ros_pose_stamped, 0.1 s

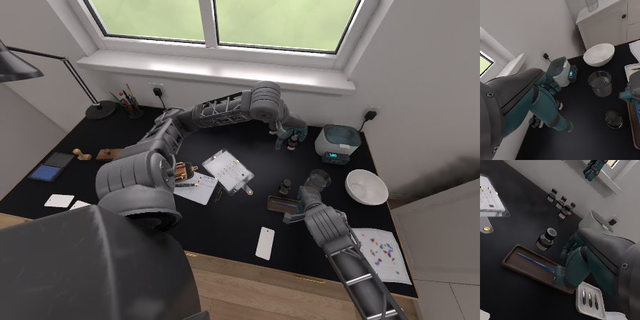R 445 181 65, 3 4 -100, 55 83 5, 10, tips 18 29 106, 18 65 107, 7 44 73, -10 40 64. L 457 359 212, 5 -2 -100, -99 -11 -5, 77, tips 15 -2 125, 21 -94 126, 4 -94 125, -12 -95 122. Base. Camera 181 67 653, 16 52 -84, 95 -30 0
right_pose: {position: {x: 0.4446, y: 0.1805, z: 0.0647}, orientation: {x: 0.288, y: 0.957, z: 0.024, w: 0.007}}
right_gripper: {position: 0.0100}
right_thumb: {thumb_x: 0.0178, thumb_y: 0.0292, thumb_z: 0.1063}
right_index: {index_x: 0.0176, index_y: 0.0648, index_z: 0.1073}
right_middle: {middle_x: 0.0066, middle_y: 0.0436, middle_z: 0.0728}
right_ring: {ring_x: -0.0098, ring_y: 0.0405, ring_z: 0.0640}
left_pose: {position: {x: 0.4570, y: 0.3588, z: 0.2120}, orientation: {x: -0.745, y: 0.666, z: -0.028, w: 0.008}}
left_gripper: {position: 0.0769}
left_thumb: {thumb_x: 0.0151, thumb_y: -0.0022, thumb_z: 0.1250}
left_index: {index_x: 0.0210, index_y: -0.0938, index_z: 0.1258}
left_middle: {middle_x: 0.0041, middle_y: -0.0945, middle_z: 0.1254}
left_ring: {ring_x: -0.0124, ring_y: -0.0951, ring_z: 0.1216}
base: {forward: 0.0000, left: 0.0000, turn_left: 0.000}

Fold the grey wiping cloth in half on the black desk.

right_pose: {position: {x: 0.4677, y: 0.1503, z: 0.0907}, orientation: {x: 0.288, y: 0.957, z: 0.028, w: 0.011}}
right_gripper: {position: 0.0102}
right_index: {index_x: 0.0175, index_y: 0.0647, index_z: 0.1072}
right_middle: {middle_x: 0.0066, middle_y: 0.0437, middle_z: 0.0737}
right_ring: {ring_x: -0.0098, ring_y: 0.0405, ring_z: 0.0661}
left_pose: {position: {x: 0.4687, y: 0.3077, z: 0.2060}, orientation: {x: -0.762, y: 0.646, z: -0.047, w: 0.008}}
left_gripper: {position: 0.0798}
left_thumb: {thumb_x: 0.0152, thumb_y: 0.0005, thumb_z: 0.1246}
left_index: {index_x: 0.0210, index_y: -0.0941, index_z: 0.1252}
left_middle: {middle_x: 0.0041, middle_y: -0.0938, middle_z: 0.1254}
left_ring: {ring_x: -0.0125, ring_y: -0.0949, ring_z: 0.1217}
base: {forward: -0.0001, left: 0.0000, turn_left: 0.000}
